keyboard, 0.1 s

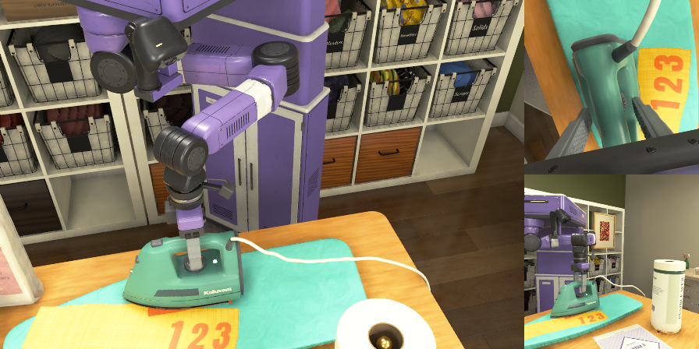R -147 806 731, 0 100 0, 20 0 -98, 62. Camera 958, 0 63 77, 100 0 0

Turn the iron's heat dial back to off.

-
